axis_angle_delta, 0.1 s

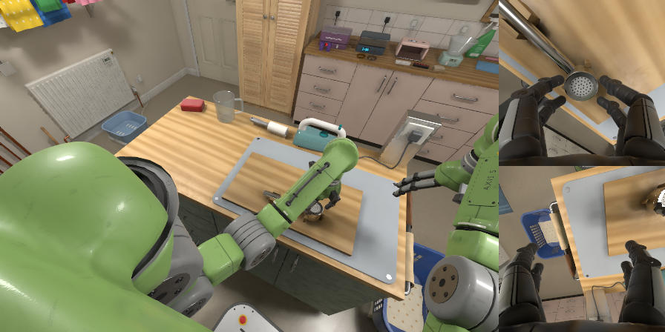R 611 -169 236, 1 1 -100, 0 100 1, 126, tips 18 -74 147, 18 74 147, -18 74 147, -18 -74 147. L 521 78 94, 1 0 -100, 81 -58 1, 52, tips 20 33 146, 18 -34 147, -18 -34 146, -18 33 146. Base. Camera 98 46 724, 52 39 -76, 60 -80 0

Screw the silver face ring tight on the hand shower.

right position: -0.1 0.0 -0.1; thumb: 0.0 0.0 0.0; index: 0.0 0.0 0.0; middle: 0.0 0.0 0.0; ring: 0.0 0.0 0.0
left position: -1.0 -0.2 3.9; rotation: 0.00 0.01 1.00 8.0; gripper: 7.7; thumb: -0.1 1.6 0.0; index: 0.0 -1.5 0.0; middle: 0.0 -1.6 0.0; ring: 0.0 1.6 0.0
base: 0.0 0.0 0.0
